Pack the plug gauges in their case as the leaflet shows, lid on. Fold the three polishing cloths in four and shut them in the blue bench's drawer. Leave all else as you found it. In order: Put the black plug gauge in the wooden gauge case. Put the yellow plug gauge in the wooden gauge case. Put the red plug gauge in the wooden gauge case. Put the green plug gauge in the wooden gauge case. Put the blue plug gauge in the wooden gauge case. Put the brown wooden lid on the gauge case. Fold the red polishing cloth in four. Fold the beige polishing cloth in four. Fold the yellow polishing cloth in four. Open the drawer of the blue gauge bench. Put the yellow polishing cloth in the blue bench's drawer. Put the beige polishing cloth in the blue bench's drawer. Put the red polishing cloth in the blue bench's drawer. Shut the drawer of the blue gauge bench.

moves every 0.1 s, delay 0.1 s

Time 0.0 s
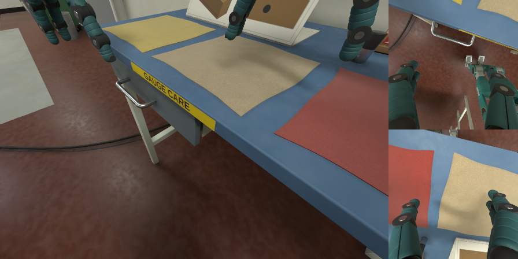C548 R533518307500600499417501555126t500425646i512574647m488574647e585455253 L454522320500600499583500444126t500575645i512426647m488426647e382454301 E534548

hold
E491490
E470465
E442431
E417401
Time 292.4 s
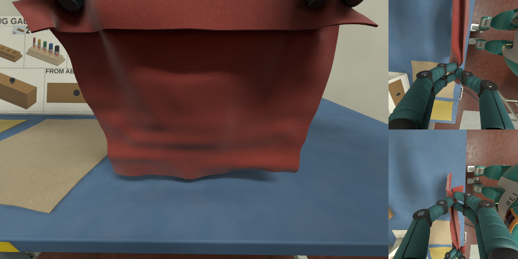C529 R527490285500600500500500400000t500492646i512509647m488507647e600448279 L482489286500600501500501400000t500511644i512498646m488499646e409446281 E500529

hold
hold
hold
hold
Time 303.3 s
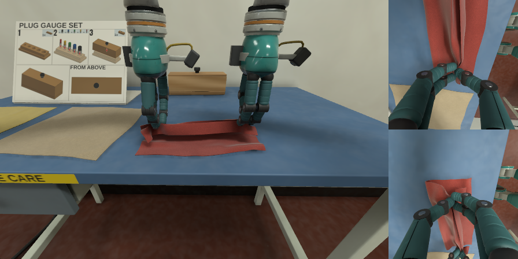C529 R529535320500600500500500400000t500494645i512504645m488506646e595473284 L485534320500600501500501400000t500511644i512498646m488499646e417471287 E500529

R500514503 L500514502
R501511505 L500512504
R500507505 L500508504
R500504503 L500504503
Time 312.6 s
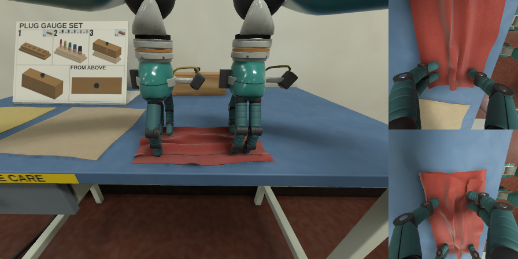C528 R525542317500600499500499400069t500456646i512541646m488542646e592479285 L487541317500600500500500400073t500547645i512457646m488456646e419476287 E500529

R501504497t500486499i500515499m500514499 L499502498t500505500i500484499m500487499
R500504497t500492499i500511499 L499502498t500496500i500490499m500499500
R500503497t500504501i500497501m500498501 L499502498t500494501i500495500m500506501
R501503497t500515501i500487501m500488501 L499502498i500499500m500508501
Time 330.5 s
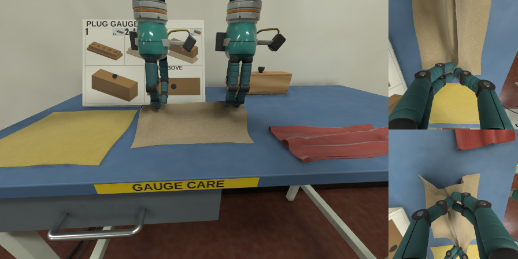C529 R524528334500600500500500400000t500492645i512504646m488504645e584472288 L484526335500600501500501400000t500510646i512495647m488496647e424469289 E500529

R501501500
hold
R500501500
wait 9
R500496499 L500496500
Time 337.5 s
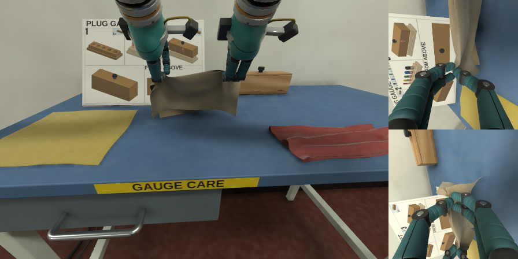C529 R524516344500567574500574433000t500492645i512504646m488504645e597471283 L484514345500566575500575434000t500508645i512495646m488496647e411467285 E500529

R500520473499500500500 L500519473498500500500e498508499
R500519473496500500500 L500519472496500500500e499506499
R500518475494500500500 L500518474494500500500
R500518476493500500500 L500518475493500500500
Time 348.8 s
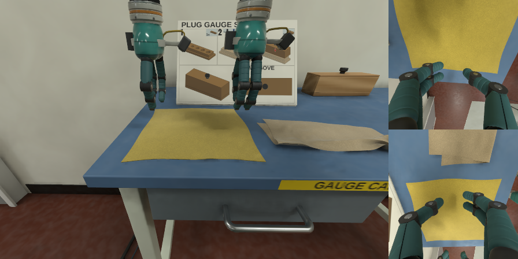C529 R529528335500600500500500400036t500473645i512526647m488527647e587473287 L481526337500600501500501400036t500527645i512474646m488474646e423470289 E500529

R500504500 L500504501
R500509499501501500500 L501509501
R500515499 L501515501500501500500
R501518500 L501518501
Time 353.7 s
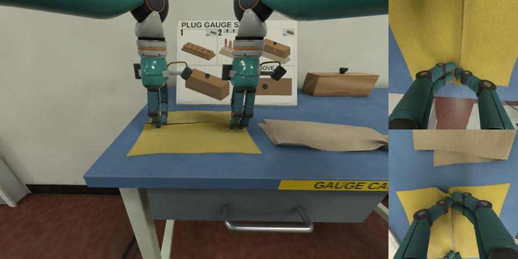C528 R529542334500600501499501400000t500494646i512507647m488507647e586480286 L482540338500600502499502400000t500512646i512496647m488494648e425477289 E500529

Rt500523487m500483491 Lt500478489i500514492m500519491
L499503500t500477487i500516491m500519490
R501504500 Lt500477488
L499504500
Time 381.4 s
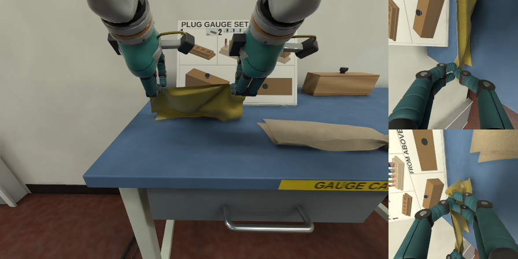C529 R528520337500567574499574433000t500495646i512507647m488502645e602476280 L483517338501566575499575434000t500509645i512498645m488497647e408471283 E500529

R500500488 L499493488499500500500
R499501486499500499500 L500495486
R499502485498500499500 L500498485499500500500
R499502485498500500500 L500501485498500500500
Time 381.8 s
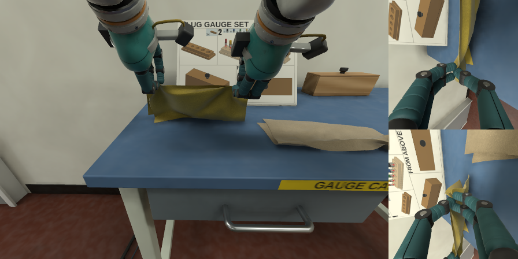C529 R528520331501567574500574433000t500495646i512507647m488502645e602477280 L483515333501567575499575433000t500509645i512498645m488497647e407470283 E500529

R500503487498500500500 L500503487498500500500
R500503490498500500500 L500504489498500500500e500499500
R500503493 L500504492
R500502496
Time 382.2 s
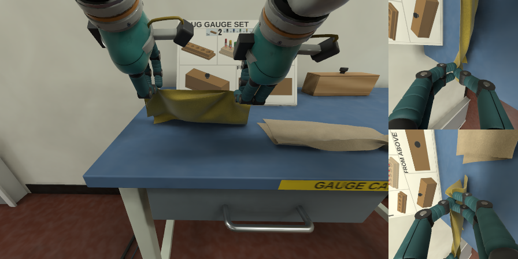C529 R528521326500569572500572431000t500495646i512507647m488502645e602477280 L483516327501569573499573431000t500509645i512498645m488497647e407470283 E500529

L500501499
hold
hold
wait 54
R500499499 L500497499
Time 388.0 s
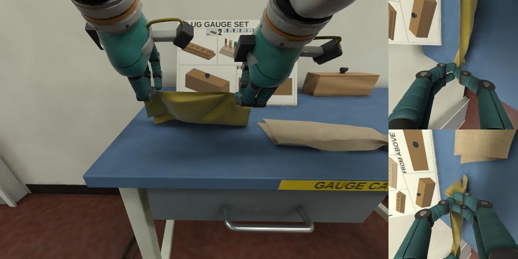C529 R528522325500569572500572431000t500495646i512507647m488502645e602477280 L483517327501569573499573431000t500509645i512498645m488497647e407471283 E500529

R500499498500501500500 L500493498
R501498497 L500490498500499500500
R500499496499500500500 L500490497
R500500495 L500492495
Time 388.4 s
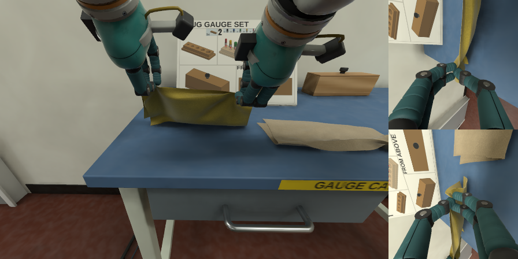C529 R528521324501570572499572430000t500495646i512507647m488502645e602477280 L483513326501569573500573431000t500509645i512498645m488497647e407469283 E500529

R500501495499500500500 L499496494
R500502495 L500502493499500501500
R500503496499500500500 L500505493
R501503497 L500507494499500500500
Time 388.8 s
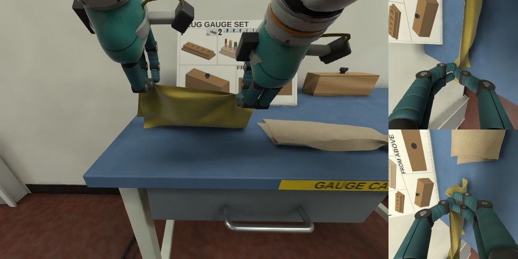C529 R528522322501571571499571429000t500495646i512507647m488502645e602478280 L483513323500569572499572431000t500509645i512498645m488497647e408469283 E500529

R500503497 L500506495
L500504497499500500500
hold
hold
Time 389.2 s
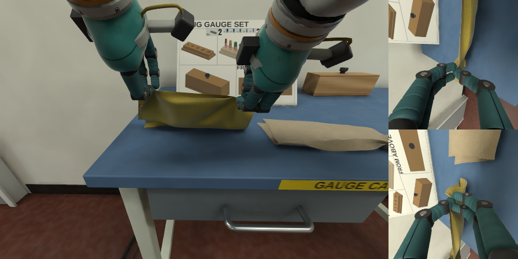C529 R528523321501571571499571429000t500495646i512507647m488501645e602478280 L483515321500570571499571430000t500509645i512498645m488497647e408470283 E500529

hold
hold
hold
hold
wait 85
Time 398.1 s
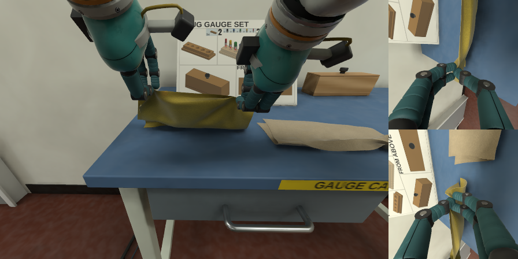C529 R528523321501571571499571429000t500495646i512507647m488501645e602478279 L483515321500570571499571430000t500509645i512498645m488497647e408470283 E500529

hold
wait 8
R500501496499500500500 L500502495499500500500
R500503492497500500500 L500505491498500500500
R500506488496500500500 L500508486496500500500e500501500
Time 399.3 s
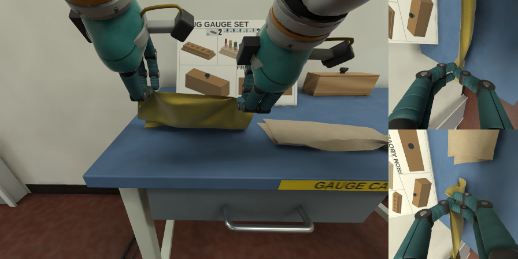C529 R528523319501572569499569428000t500495646i512507647m488501645e602478279 L483516319500571570499570429000t500509645i512498645m488497647e408471283 E500529

R500508485495500500500 L500512483495500500500e500502500
R500511483494500500500 L500515483494500500500
R500513483493500500500 L499519483492500500500
R500515484492501500500 L499521484492500500500
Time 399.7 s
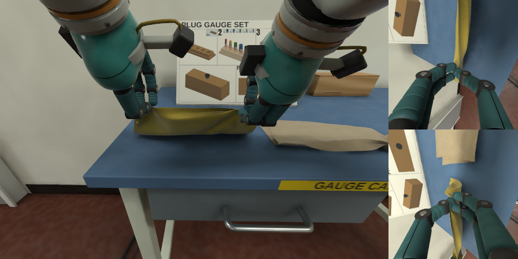C529 R528528312501578563499563422000t500495646i512507647m488501645e602480279 L482523312500578563499563422000t500509645i512498645m488497647e408473283 E500529

R500516485491501500500 L500522486492500500500
R500517488492500500500 L500523488492500500500
R500515490493500500500 L500521491493500500500
R500513493494500500500 L500518494495500500500
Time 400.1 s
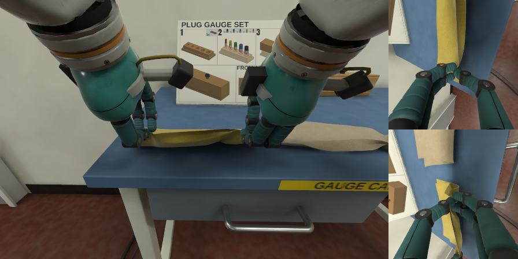C529 R528535306501585553499553415000t500495646i512507647m488501645e602484278 L482532306500584554499554416000t500509645i512498645m488497647e408479282 E500529

R500510495495500500500 L500513496496500500500
L500507498
R500501499
hold
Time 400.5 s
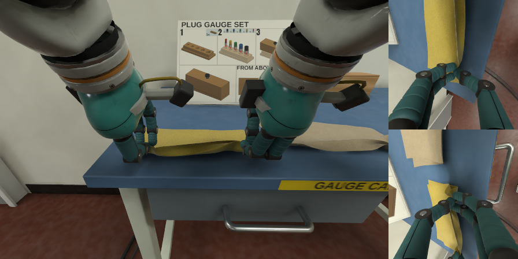C529 R528538305501587550499550413000t500495646i512507647m488501645e602485278 L482536305500586551499551414000t500509645i512498645m488497647e408481282 E500529

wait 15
Rt500518489i500486493m500492495 Lt500483490i500510494m500514492
Rt500502495i500499497m500505499 Lt500497496i500497499m500500497
Rt500484500i500514500m500520502 Lt500513500i500482501m500483500
Rt500477500i500519500m500523502 Lt500519501i500478502m500480500
Rt500477502i500519501m500521503 Lt500519502i500478502m500478501
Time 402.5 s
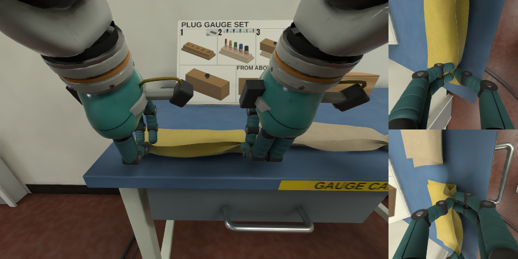C529 R528538305501587550499550413014t500484645i512516646m488515646e602485278 L482536305501586551499551414015t500518645i512485646m488486646e408481282 E500529

Rt500488501i500511501m500511501 Lt500510501i500488501m500488501
Ri500504500
Li500499500m500499500
hold
Rt500501500
hold
R500499498 L500499498
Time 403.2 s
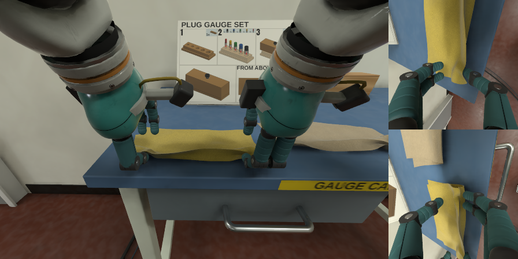C529 R528538305501587550499550413036t500473646i512526646m488526647e602485278 L482536305501586551499551414036t500528646i512474647m488474647e408481282 E500529

R500498497 L500497497
R500496496 L500496496e501495501
R500495496 L500495496e500494502
R500494497499500500500 L500494497499500500500
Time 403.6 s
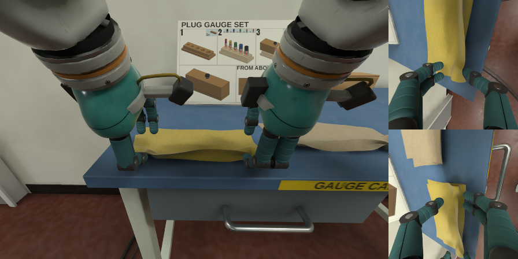C529 R528536303501587550499550413036t500473646i512526646m488526647e602484278 L483534304501586551499551414036t500528646i512474647m488474647e408479282 E500529

R500493499498500500500 L499493499497499500500
R500492500498499500500 L499492500497499500500
R500492500497499500500 L500493501496500500500
R500492500497500500500 L501492501496500500500
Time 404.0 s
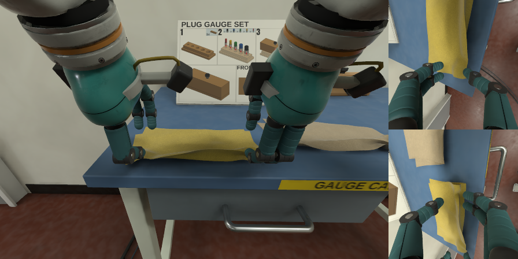C529 R528533303501588547500547412036t500473646i512526646m488526647e602482279 L482531303501588547500547412036t500528646i512474647m488474647e407477282 E500529

R500492500497500500500 L500492501497500500500
R500493500497500500500 L500493500497500500500
R500493501 L500493500497500500500
R500495501499500500500 L500495500498500501500
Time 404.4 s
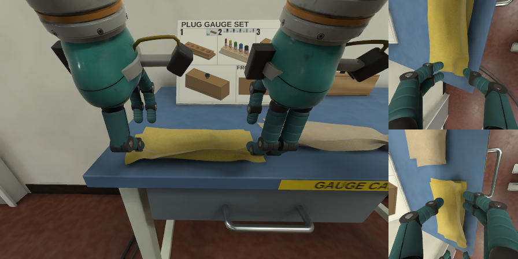C529 R528529303501590543499543410036t500473646i512526646m488526647e602479279 L482528303501590543500543410036t500528646i512474647m488474647e407474282 E500529

R500497500 L500497501
hold
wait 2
B500499500
B498497500
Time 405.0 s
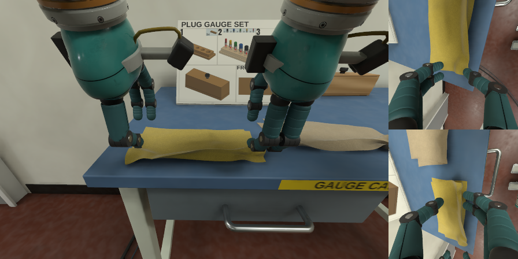C529 R528529303501590543500543410036t500473646i512526646m488526647e603479279 L482527303500591542499542409036t500528646i512474647m488474647e408474283 E500529

B496493500
B495489500
B493486500
B491483500
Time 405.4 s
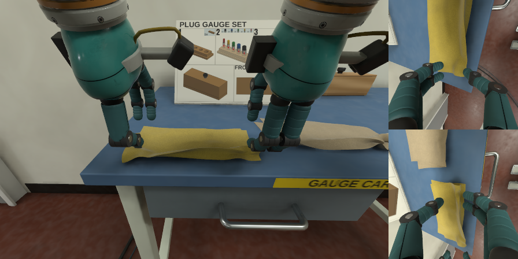C529 R528529303501590543500543410036t500473646i512526646m488526647e603479279 L482527303500591542499542409036t500528646i512474647m488474647e409474282 E500529

R500500500 B489480499
B488477499
B487474500
B486471500
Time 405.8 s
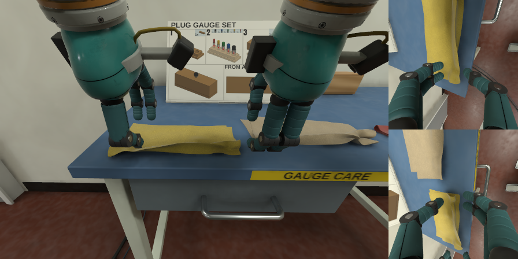C529 R528529303501590543500543410036t500473646i512526646m488526647e604479279 L482527303500591542499542409036t500528646i512474647m488474647e409474282 E500529

B484469500
B483467499
B482465499
B481464499
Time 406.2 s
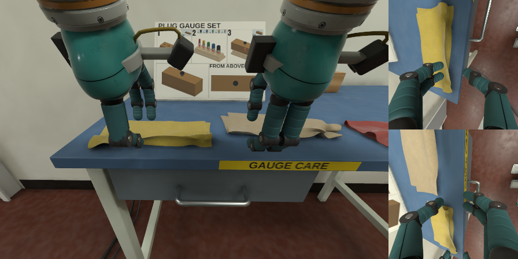C529 R528529303501590543500543410036t500473646i512526646m488526647e604479278 L482527303500591542499542409036t500528646i512474647m488474647e410474282 E500529

B481463500
B481462500
B480461500
L500500500 B480461499
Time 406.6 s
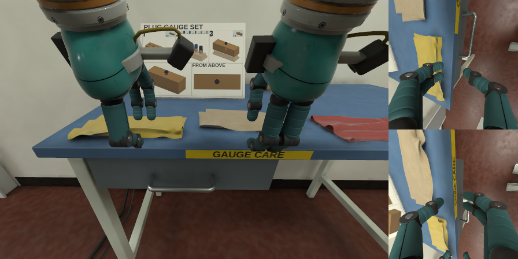C529 R528529303501590543500543410036t500473646i512526646m488526647e605479278 L482527303500591542499542409036t500528646i512474647m488474647e410474282 E500529

B480462499
B480462499
B481463500
B481464500
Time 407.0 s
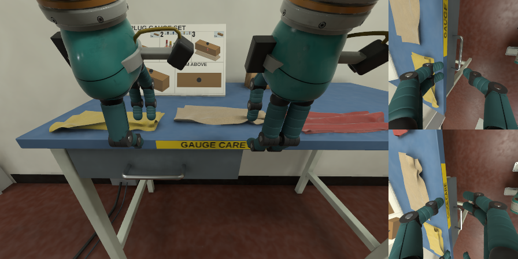C529 R528529303501590543500543410036t500473646i512526646m488526647e604479278 L482527303500591542499542409036t500528646i512474647m488474647e410474282 E500529

B482465499
B483467499
B484469500
B485472500
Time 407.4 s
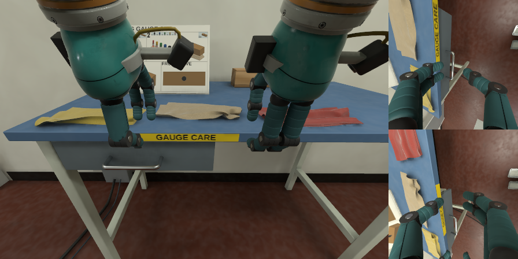C529 R528529303500590543499543410036t500473646i512526646m488526647e604479279 L482527303500591542499542409036t500528646i512474647m488474647e409474282 E500529

B487474499
B488477499
B490480500
B491483500
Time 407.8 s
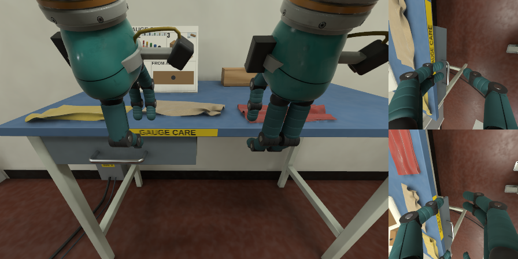C529 R528529303500590543499543410036t500473646i512526646m488526647e603479279 L482527303500591542499542409036t500528646i512474647m488474647e408474282 E500529

B493486500
B495489500
B497493500
hold
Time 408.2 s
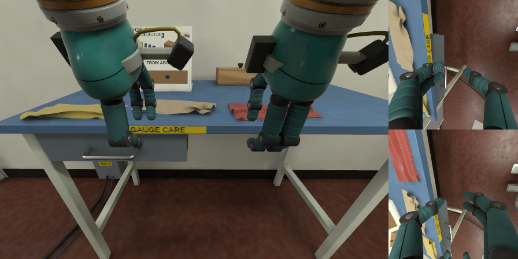C529 R528529303500590543499543410036t500473646i512526646m488526647e602479279 L482527303500591542499542409036t500528646i512474647m488474647e408474283 E500529

hold
hold
hold
hold
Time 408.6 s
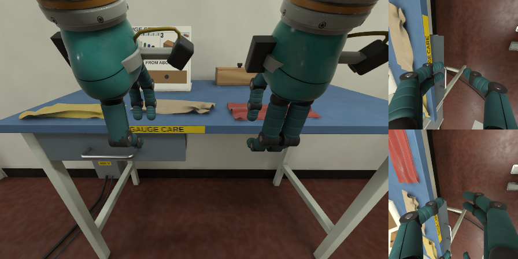C529 R528529303501590543500543410036t500473646i512526646m488526647e603479279 L482527303500591542499542409036t500528646i512474647m488474647e408474283 E500529

R507499497499500500500 L495501500501500500500i500499500m500499500
R515497493498500500500 L489503500503500500500
R523495489496500500500 L482506500505500500500
R530494485494500500500 L478508501507500500500
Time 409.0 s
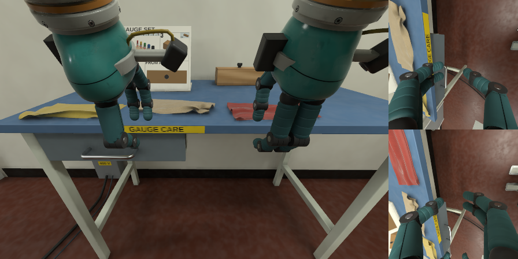C529 R532528301501591541499541409036t500473646i512526646m488526647e608477276 L479528304500589545499545411037t500528646i512473647m488474647e403474280 E500529

R537494483493500500500 L475510502508500500500
R540493482493500500500 L474512502508500500500
R541492481493500500500 L474513503508500500500
R541493481493500500500 L475514504509500499500
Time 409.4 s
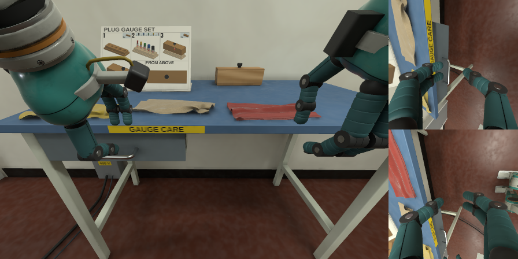C529 R548525293500595532499532405036t500473646i512526646m488526647e624469262 L468532305500583555499555417037t500528646i512473647m488473647e392477272 E500529

R541493481493500500500 L476515505509500499500
R541492481493500500500 L477516506509500500500
R541492481493500500500 L479516506509500500500e484505482
R541493481493500500500 L481517507509500500500
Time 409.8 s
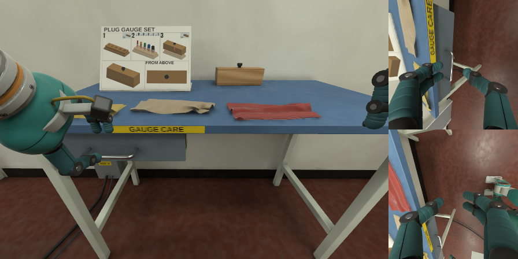C529 R566522285500598522499522402036t500473646i512526646m488526647e636457241 L458539308500575566500566425037t500528646i512473647m488473647e384480264 E500529

R541493481493500500500 L482518508508500500500
R541493481492500500500 L482519509508500500500
R541492482493500500500 L483520509509501500500
R540492482493500500500 L485522510509501500500
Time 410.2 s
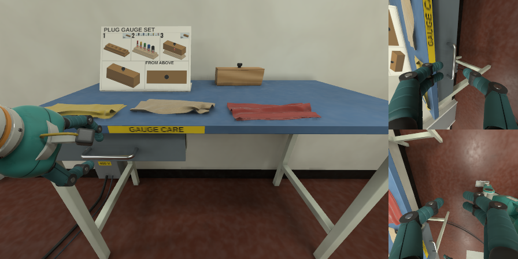C529 R584519276500599511499511401036t500473646i512526646m488526647e639442218 L449547312500566575500575434037t500528646i512473647m488473647e379485257 E500529

R538493483493500500500 L487521510508500500500
R534494485494500500500 L489520509507500499500
R526495488496500500500 L492516507506500499500
R518496492497499499500 L495511505505500500500
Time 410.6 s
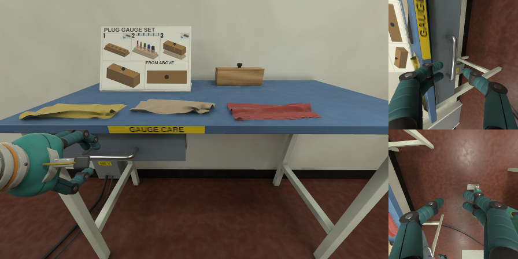C529 R600516269499600502499502400036t500473646i512526646m488526647e635433205 L444556316500557582500582443037t500528646i512473647m488473647e378491252 E500529

R510499496 L498506503
R503500499499500500500
R500500500
hold
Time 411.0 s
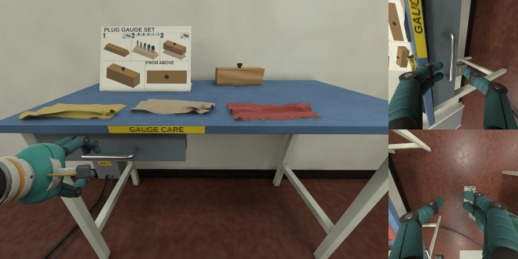C529 R603515267499600500500500400036t500473646i512526646m488526647e634432203 L443558317500554584500584446037t500528646i512473647m488473647e378492252 E500529

hold
hold
L500502504e502498504
L500504508
L500507512
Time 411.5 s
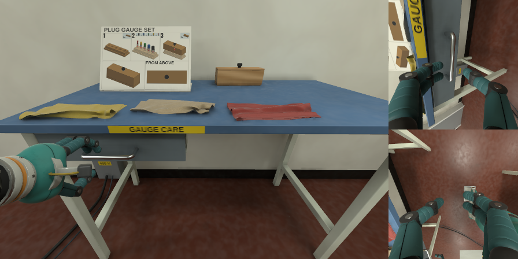C529 R603515267500600500500500400036t500473646i512526646m488526647e635432203 L443559319500554584500584446037t500528646i512473647m488473647e379492253 E500529

L500509514
L500510517
L499511518
L499511518
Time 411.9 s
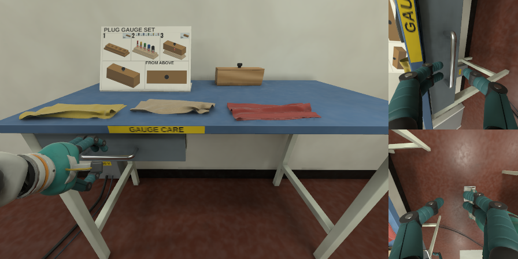C529 R603515267500600500500500400036t500473646i512526646m488526647e635432203 L443563326500554584500584446037t500528646i512473647m488473647e381494255 E500529

L500510516
L500508513e506501507
L500505509e504499506
L500502505
